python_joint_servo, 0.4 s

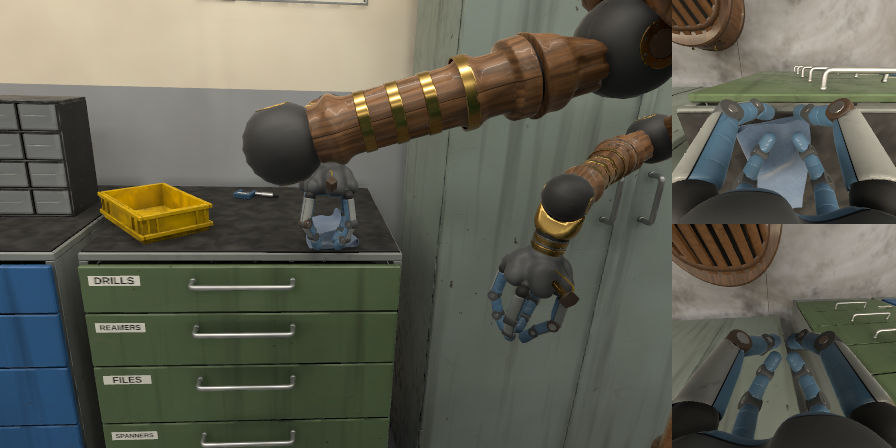R joints -10 70 -110 118 52 -83 89, 271 229 867, 12 12 -98, 70 69 18, 20, tips 0 -20 179, 20 0 179, 0 20 179, -19 0 179. L joints 92 73 -93 109 74 -98 -28, 491 592 971, -9 1 -100, -71 70 7, 44, tips 0 32 179, 32 0 178, 0 -31 178, -31 0 178. Torso joints 404. Camera -518 647 1344, 95 -7 -31, -6 -100 3
right.servo_j([-0.172, 1.222, -1.918, 2.059, 0.916, -1.445, 1.561])
right.gripper.move(0.020)
right.move_thumb(0.000, -0.020, 0.179)
right.move_index(0.020, 0.000, 0.179)
right.move_middle(0.000, 0.020, 0.179)
right.move_ring(-0.019, 0.000, 0.179)
left.servo_j([1.608, 1.276, -1.626, 1.902, 1.292, -1.702, -0.485])
left.gripper.move(0.044)
left.move_thumb(0.000, 0.032, 0.179)
left.move_index(0.032, 0.000, 0.178)
left.move_middle(0.000, -0.031, 0.178)
left.move_ring(-0.031, 0.000, 0.178)
torso.move(0.404)

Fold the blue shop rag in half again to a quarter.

right.servo_j([-0.172, 1.223, -1.917, 2.059, 0.917, -1.445, 1.560])
right.gripper.move(0.021)
right.move_ring(-0.020, 0.000, 0.179)
left.servo_j([1.762, 1.227, -1.647, 2.034, 1.202, -1.574, -0.513])
left.gripper.move(0.046)
left.move_thumb(0.000, 0.032, 0.178)
left.move_index(0.032, 0.000, 0.179)
left.move_middle(0.000, -0.033, 0.180)
left.move_ring(-0.033, 0.000, 0.179)
